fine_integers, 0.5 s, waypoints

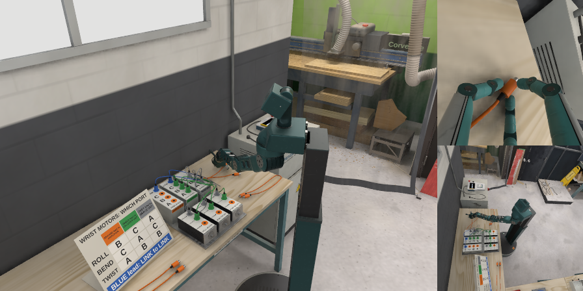R 439 -595 22, -11 -73 -67, -93 -16 33, 28, tips 0 -23 153, 20 11 152, -19 11 152. Base. Camera -24 1326 1252, 22 -85 -48, -97 -24 -2
43877,-59491,2190,19086,-13861,4786,2841,0,-2268,15270,1950,1126,15220,-1933,1116,15222,0,0,0

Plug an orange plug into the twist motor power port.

43896,-59450,1997,19095,-13867,4783,1722,0,-1548,15274,1550,926,15220,-1506,900,15237,-27,1,1
